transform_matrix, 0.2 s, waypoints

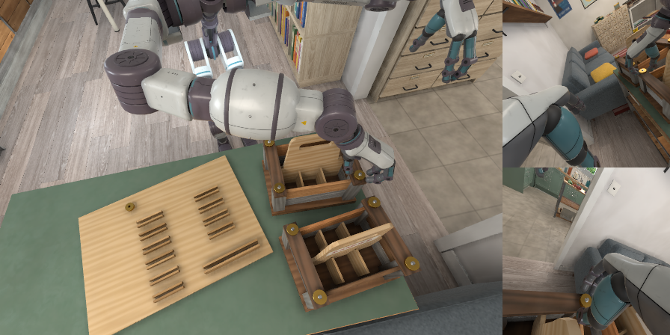R 870 200 912, 0 0 -100, 63 78 0, 35, tips 22 29 154, 33 84 155, 9 85 154. L 680 498 1046, 0 1 -100, -100 -1 0, 119, tips 21 14 152, 30 -130 154, 6 -130 154. Camera 1088 -155 1523, -49 11 -86, 34 94 -7
right matrix: -0.780 0.626 0.002 0.870 0.626 0.780 0.001 0.200 0.000 0.002 -1.000 0.912; gripper: 0.035; thumb: 0.022 0.029 0.154; index: 0.033 0.084 0.155; middle: 0.009 0.085 0.154
left matrix: 0.006 -1.000 0.003 0.680 -1.000 -0.006 0.006 0.498 -0.006 -0.003 -1.000 1.046; gripper: 0.119; thumb: 0.021 0.014 0.152; index: 0.030 -0.130 0.154; middle: 0.006 -0.130 0.154

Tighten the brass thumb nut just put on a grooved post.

right matrix: -0.779 0.628 0.000 0.868 0.628 0.779 0.002 0.201 0.001 0.002 -1.000 0.912; gripper: 0.030; thumb: 0.021 0.035 0.152; index: 0.033 0.082 0.154; middle: 0.009 0.084 0.154
left matrix: 0.000 -1.000 0.000 0.679 -1.000 0.000 0.000 0.499 0.000 0.000 -1.000 1.046
